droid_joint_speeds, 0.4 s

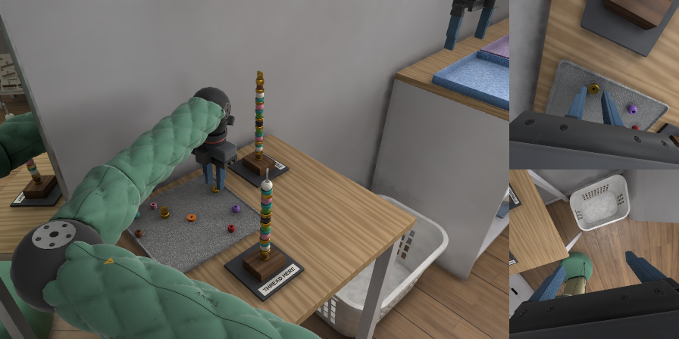R joints -9 123 27 113 -55 91 -146, 594 -441 363, 0 0 -100, 0 -100 0, 110. L joints 93 32 -95 91 93 -87 -16, 845 90 37, 0 0 -100, -97 -26 0, 28. Torso joints 481. Base. Camera 106 528 712, 64 -49 -60, -60 -80 1

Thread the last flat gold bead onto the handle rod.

[0.00, 0.00, 0.00, 0.00, 0.00, 0.00, 0.00, 0.00, -0.04, 0.00, -0.01, 0.00, -0.04, 0.03, 0.00, 0.75, 0.000, 0.000, 0.000, 0.000]
